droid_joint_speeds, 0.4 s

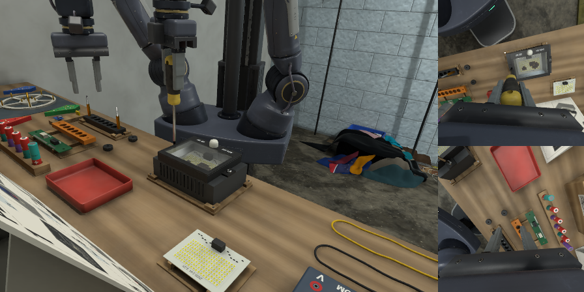R joints 25 15 41 96 -29 80 -23, 424 -229 973, 0 0 -100, 72 -70 -1, 39. L joints -61 34 -37 78 2 84 170, 431 5 1016, 0 0 -100, 60 80 0, 33. Torso joints 405. Base. Camera 978 285 1163, -86 -27 -43, -32 94 5

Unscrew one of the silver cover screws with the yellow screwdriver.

[0.00, -0.01, 0.00, 0.01, 0.00, 0.00, 0.00, 0.64, 0.16, -0.09, 0.30, -0.04, -0.18, 0.07, -1.15, 1.00, 0.001, 0.000, 0.000, 0.000]
